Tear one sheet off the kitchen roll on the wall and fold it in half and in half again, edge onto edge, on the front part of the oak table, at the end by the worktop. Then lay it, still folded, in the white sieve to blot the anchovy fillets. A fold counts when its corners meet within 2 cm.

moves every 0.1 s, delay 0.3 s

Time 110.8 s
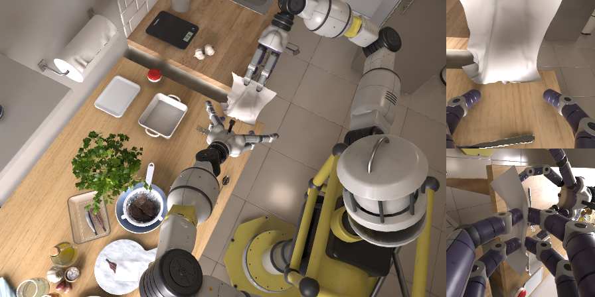C567 R564787446469571436468429437000t529493735i529517736m471514736r471489735e702765490 L554817412544547576588493453202t529659708i529336706m471412732r471557735e491717250

R500500501494500503500 L473479471
R501501501490500506500 L472481472
R501501501486500507500 L475483475500501501500
R501502501485500508500 L482487481
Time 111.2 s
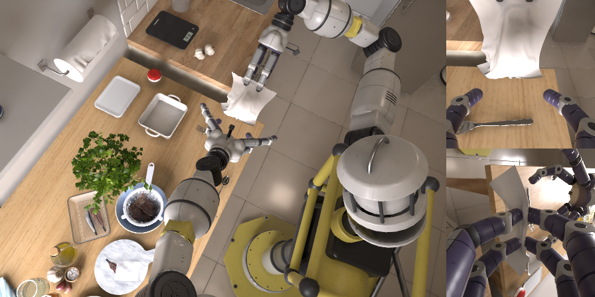C567 R564787445468569435469427438000t529493735i529517736m471514736r471489735e702765489 L547808403538547580591499458202t529659708i529336706m471415735r471557735e488713238

R501505502485500508500 L486492487
R501508501485500508500 L493495493
R500511501485500508500 L497499498
R499511501487501507500e506511496
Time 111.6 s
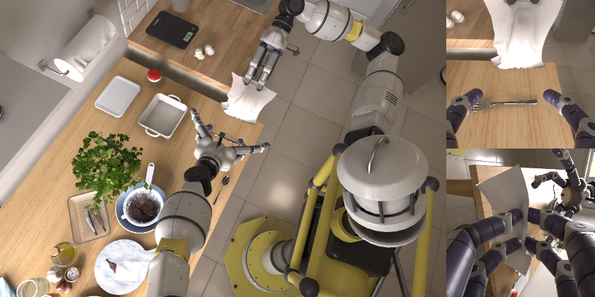C567 R564787445463554424476416452000t529493735i529517736m471514736r471489735e708769487 L538801393537546580591500458202t529659708i529336706m471415735r471557735e490704225

R500509501490501505500e505508497
R500505501494501503500
hold
hold
